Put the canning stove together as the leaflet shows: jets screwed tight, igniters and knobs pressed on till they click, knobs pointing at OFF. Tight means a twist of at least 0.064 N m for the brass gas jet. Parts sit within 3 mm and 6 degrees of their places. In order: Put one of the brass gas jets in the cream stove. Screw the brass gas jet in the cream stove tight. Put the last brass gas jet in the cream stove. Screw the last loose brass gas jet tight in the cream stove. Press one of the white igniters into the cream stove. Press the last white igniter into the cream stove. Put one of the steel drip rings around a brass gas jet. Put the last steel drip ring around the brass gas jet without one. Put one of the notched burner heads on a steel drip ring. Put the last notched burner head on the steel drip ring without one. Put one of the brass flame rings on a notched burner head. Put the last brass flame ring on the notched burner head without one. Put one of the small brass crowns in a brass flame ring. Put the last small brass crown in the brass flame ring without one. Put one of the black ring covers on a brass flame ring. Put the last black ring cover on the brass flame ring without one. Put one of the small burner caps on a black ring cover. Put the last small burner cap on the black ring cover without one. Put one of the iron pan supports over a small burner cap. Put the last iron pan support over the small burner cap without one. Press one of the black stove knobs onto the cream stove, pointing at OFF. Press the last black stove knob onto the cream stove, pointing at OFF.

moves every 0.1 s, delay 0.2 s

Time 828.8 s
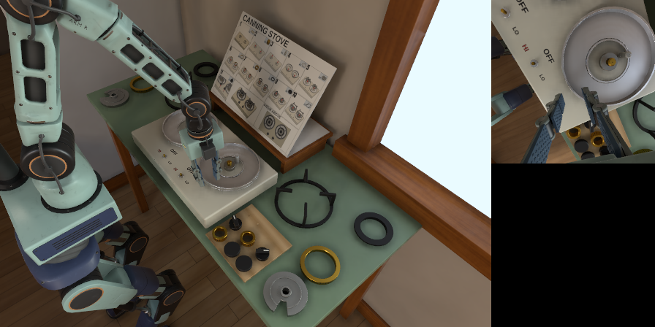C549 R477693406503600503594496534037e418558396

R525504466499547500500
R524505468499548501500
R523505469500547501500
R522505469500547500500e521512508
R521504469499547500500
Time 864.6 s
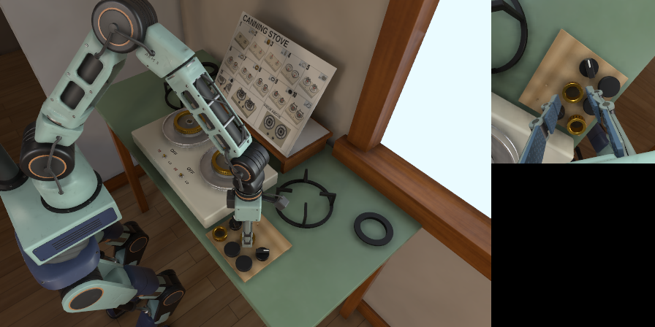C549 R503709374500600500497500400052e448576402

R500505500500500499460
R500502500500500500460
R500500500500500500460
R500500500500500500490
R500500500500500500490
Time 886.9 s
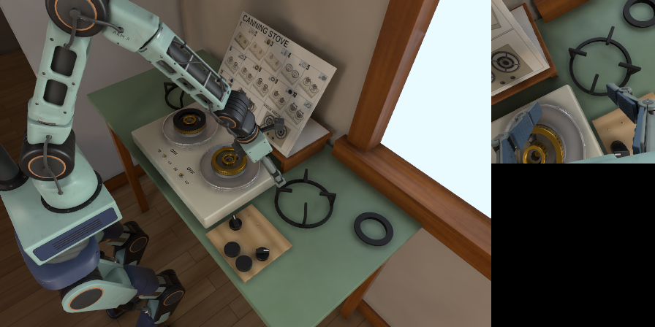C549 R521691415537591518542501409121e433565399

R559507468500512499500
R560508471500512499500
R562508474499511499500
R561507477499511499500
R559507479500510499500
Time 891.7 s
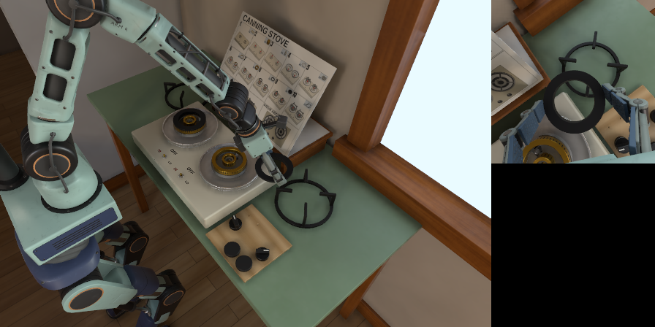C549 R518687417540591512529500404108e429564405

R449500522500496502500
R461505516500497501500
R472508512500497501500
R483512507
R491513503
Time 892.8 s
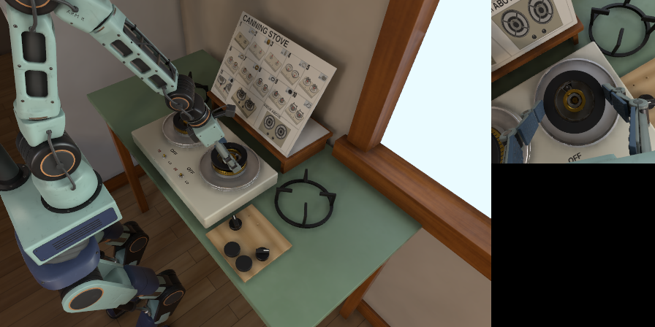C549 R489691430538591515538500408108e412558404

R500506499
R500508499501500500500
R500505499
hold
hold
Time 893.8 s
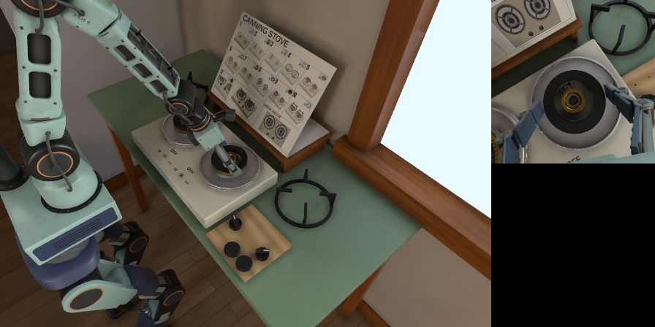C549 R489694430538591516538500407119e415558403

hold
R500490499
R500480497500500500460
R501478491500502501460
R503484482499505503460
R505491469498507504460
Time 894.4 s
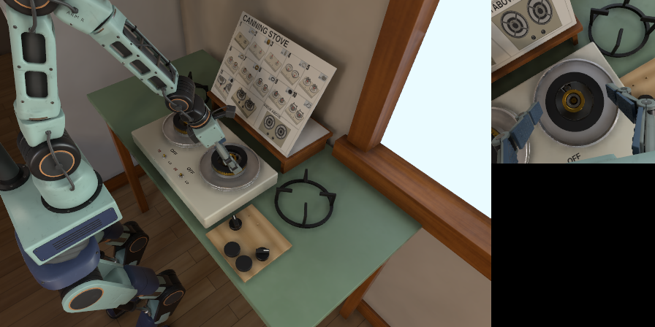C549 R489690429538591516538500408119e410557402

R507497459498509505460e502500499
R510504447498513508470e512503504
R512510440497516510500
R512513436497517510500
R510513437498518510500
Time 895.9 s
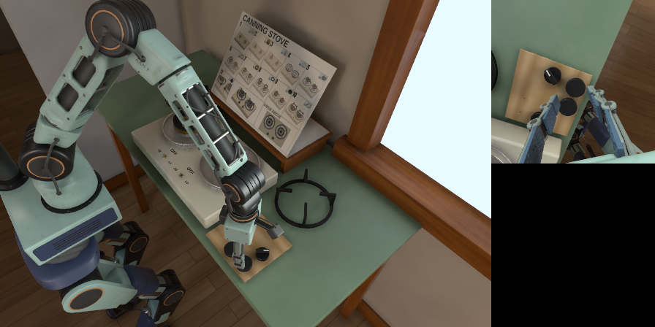C549 R500704356500600501471501404056e449576396

R500500500
hold
R500501501
R500508500
R500515500
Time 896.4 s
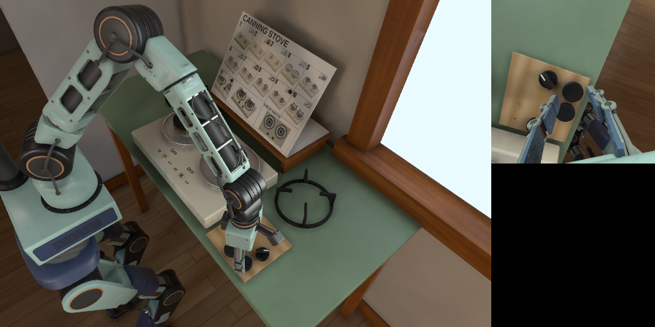C549 R500706355500600500471500404056e450577396

R500514499
R500509500500500500460
R500504500500500500460
R500502500500500500460
R500500500500500499460
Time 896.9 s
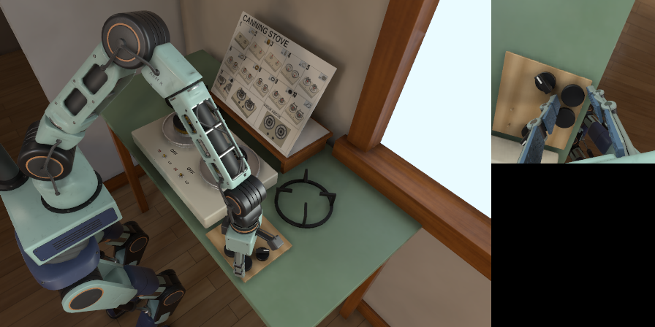C549 R500712355500600500471500404053e453579395

R500500500500500499490
R500500500500500500490
R500501500500500500490
hold
hold
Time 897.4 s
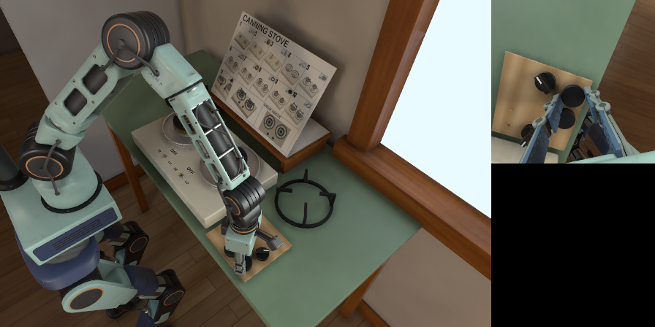C549 R500712355500600500471500404043e452579395

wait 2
R500489500
R499477502
R498472508500498500500e484487510
R496475517500496501500
R495476531500493501500
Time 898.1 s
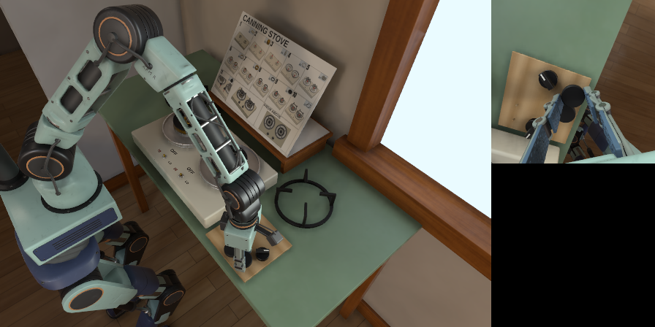C549 R500704357501600500472501404043e448575397

R493475543500489500500
R492477552500486500500
R491480558500483501500
R491482562500482501500
R490484562501482500500
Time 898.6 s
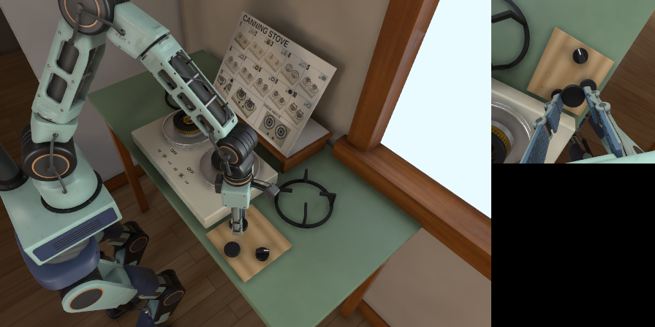C549 R496692380501600500494500400043e432566405

R490484561501482500500
R489484561501482500500
R490488559500484500500
R490493557500486501500
R493499546501490501500
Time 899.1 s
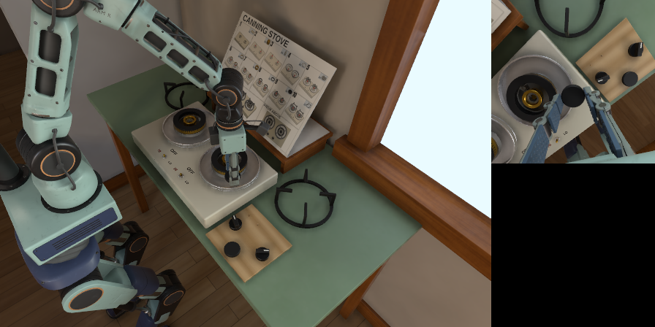C549 R491684411501600500524500403043e421562409

R495504533501493500500
R497510519501496500500
R499513509501498500500
R500509503
R500503501
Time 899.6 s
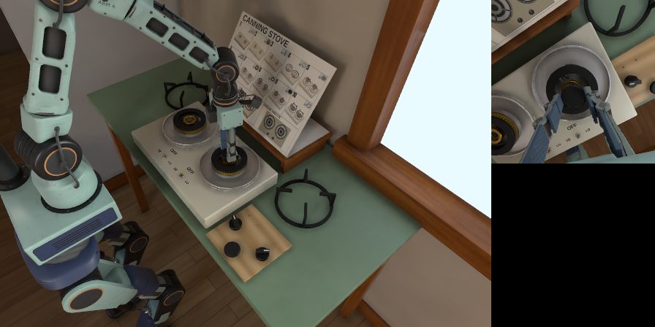C549 R488687430500600500538500408043e420563415

hold
hold
R501501499
R501503499
R501506500
R500508500
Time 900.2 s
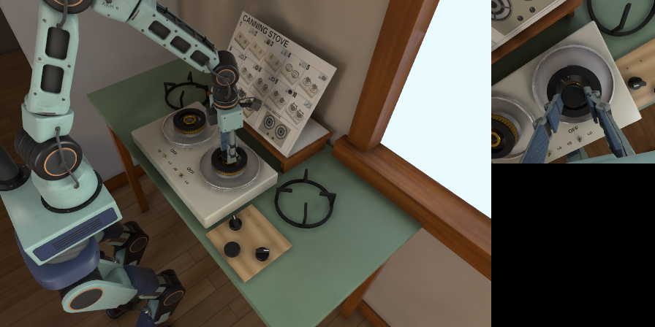C549 R489688430501600501538501408043e421564416

R500505500
hold
hold
R500501500500500500515
R500501500500500500508
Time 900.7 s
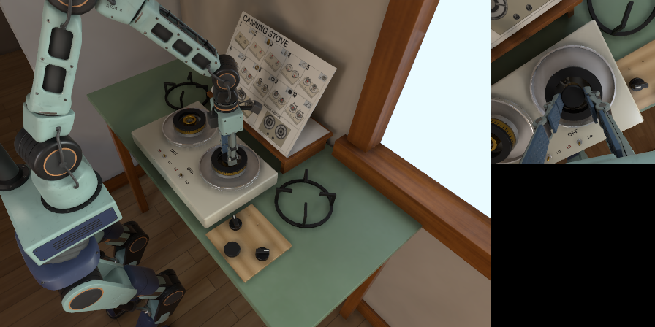C549 R489690430501600501538500408043e422564417

hold
hold
hold
hold
R500492499
R499484496500501500505
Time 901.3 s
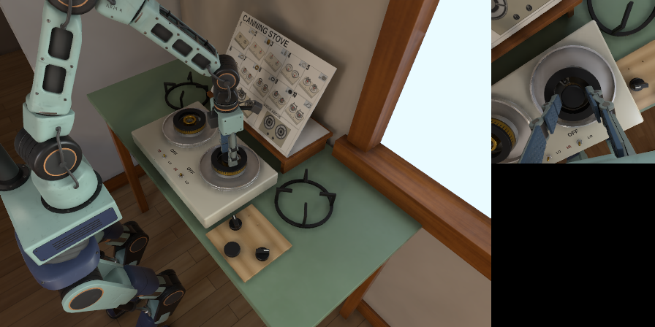C549 R489690430501600501538500408051e422564417

R500483487500502500500e491494493
R502489477500504500500
R504497465500508500500
R504504452500512501500
R504510445500515501500
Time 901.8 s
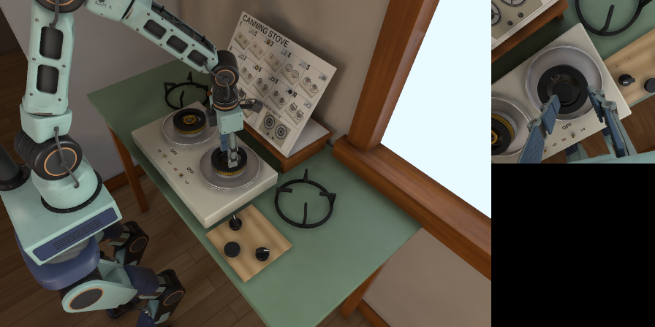C549 R489684423501600501534500406056e418562413

R504514440499517500500
R504515439499518500500
R505516438500519500500
R505519440500518500500
R503521445499516500500
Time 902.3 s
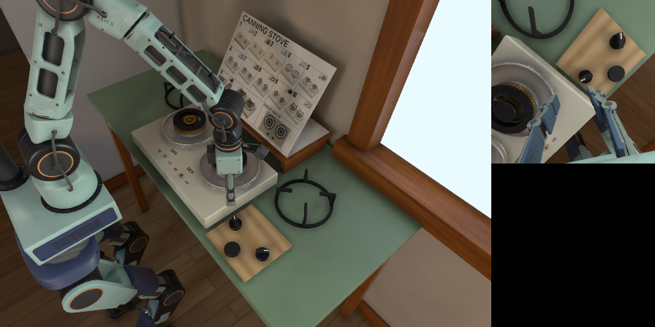C549 R491690392500600501504501400056e425563407

R502523456499513500500
R502524466499509500500
R501524478499506500500
R500521489499503499500
R500511496
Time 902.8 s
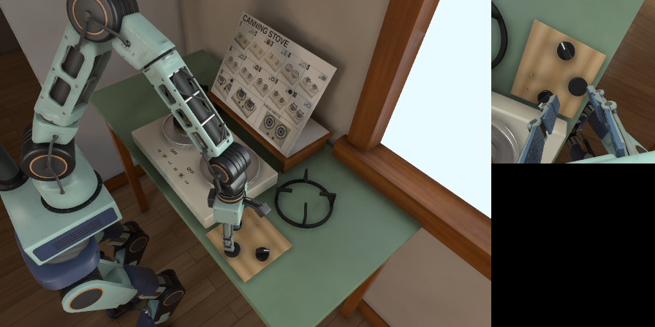C549 R492704366499600501478501402056e442571400

R500503499
R500500501500501500500
hold
R500500500500500500500
hold
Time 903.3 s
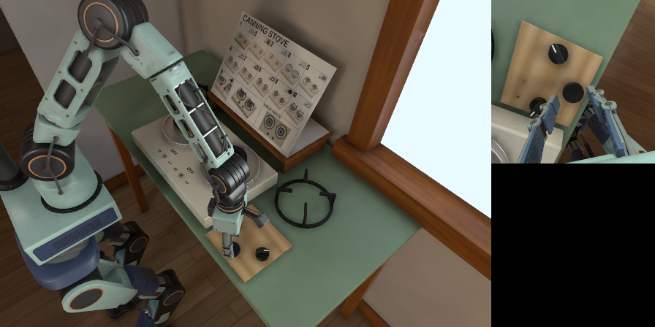C549 R492707365500600500477500403056e443572399

R500501500
R500506501
R499512500
R499513499
R499509499500500500460
R500504501500500500460e503503503
R500501500500500500460e501502503
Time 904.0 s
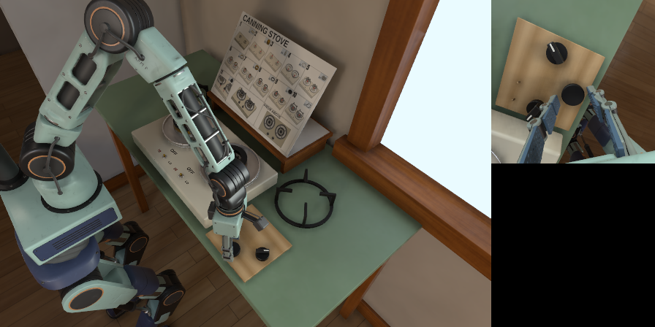C549 R492711365500600500477500403056e446574399

R500500500500500500460e500500501
R500500500500500500490
R500500500500500500490
R500500500500500500490
hold
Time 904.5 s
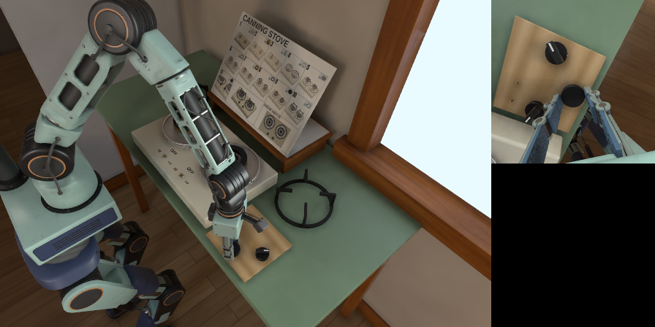C549 R492712365500600500477500403043e447575399

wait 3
R500488501500499500500
R500475502500498500500
R497468508500496500500
R494468516500493500500
R490470527500491500500
R486474537500489501500
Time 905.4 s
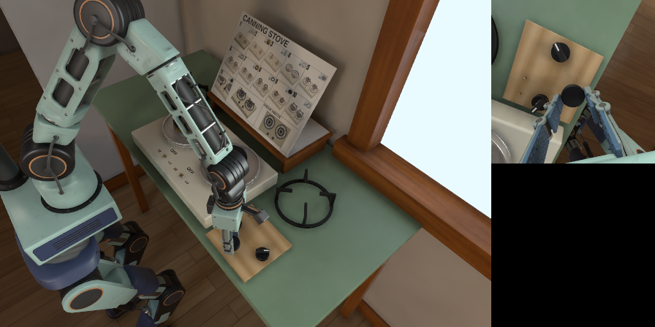C549 R492703367500600500480501402043e440570400

R483479547500487501500
R482483554500484501500
R479486558500482500500
R478489559501481500500
R478491561501480501500
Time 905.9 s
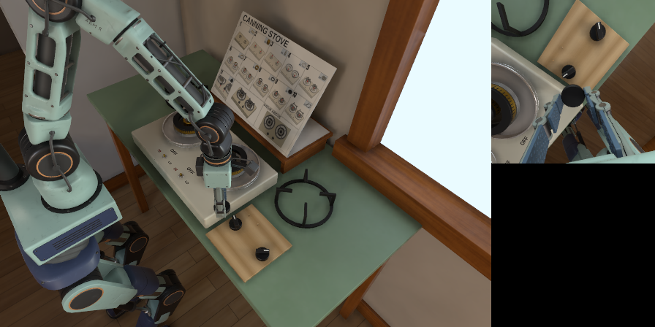C549 R483689392500600500507500400043e417559404

R480491560501480501500
R479490562500480501500
R478489562501480500500
R478489562501481500500
R478489563501481501500
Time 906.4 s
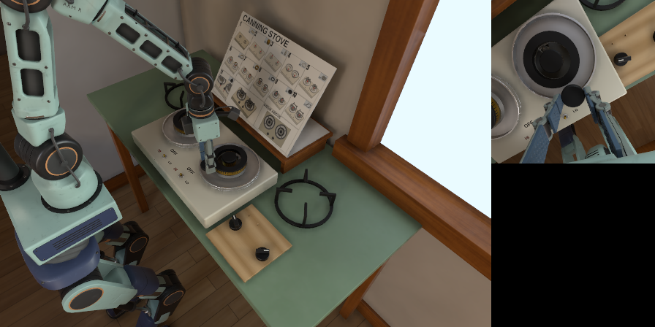C549 R471684425500600499543499410043e407557405

R478491561501482501500
R478493560501483501500e495504520
R480497555501486500500
R483503549501488500500
R488511538501491500500
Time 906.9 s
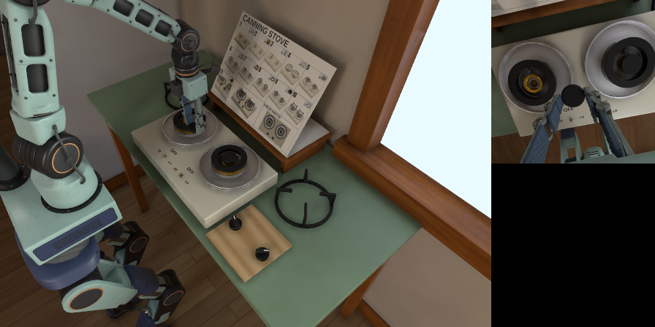C549 R460679458500600500571500429043e404559414

R491516525501494500500
R495518514501496500500
R498517506
R499511502501499500500
hold
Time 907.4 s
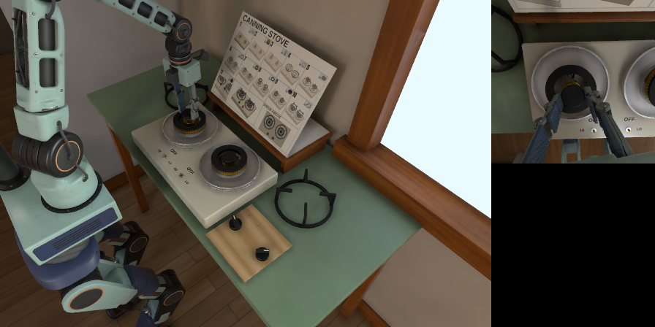C549 R455686473500600500579500439043e406563424

R500499499500500500500
hold
hold
R500501500
R500502500
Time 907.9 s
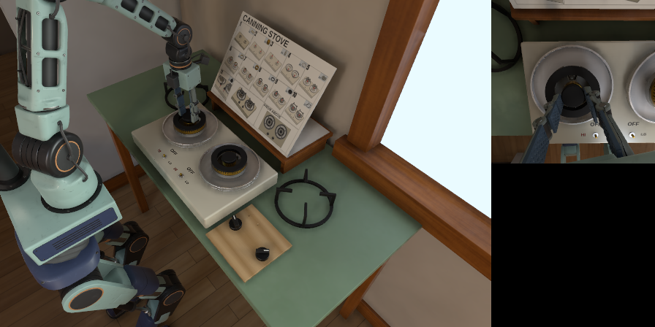C549 R454688473500600500580500440043e407563424

R500504500
R500505500
R500504500
hold
hold
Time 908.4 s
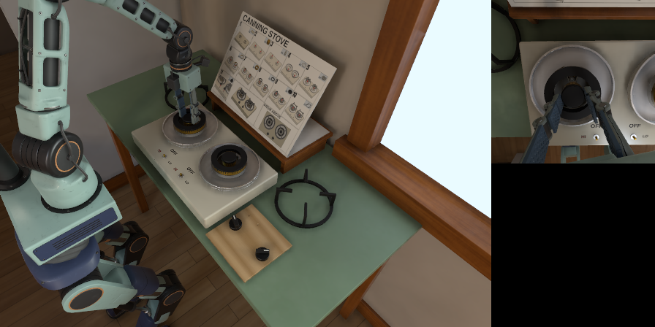C549 R454690474500600500580500439043e407563426

hold
R500500500500500500515
R500500500500500500508
hold
hold
R500500500
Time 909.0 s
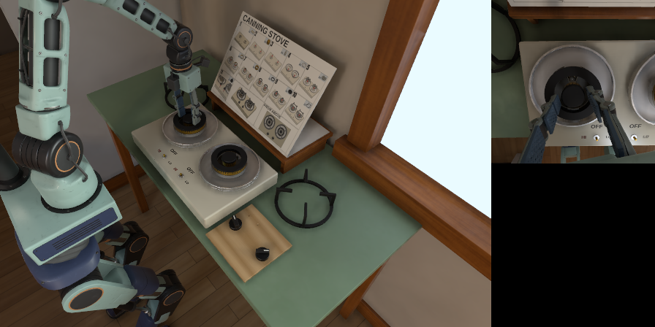C549 R454690474500600500580500439058e407563425

hold
hold
hold
hold
hold
R499493502
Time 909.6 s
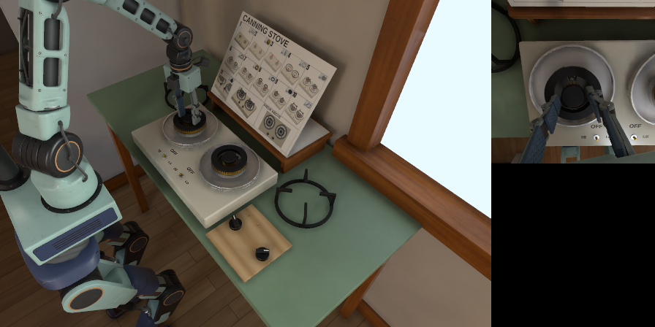C549 R454690474500600500580500439051e407563425

R497486505500499500507
R494486513500498500500
R490492523500496500500
R485498536499493500500
R481501548500490500500
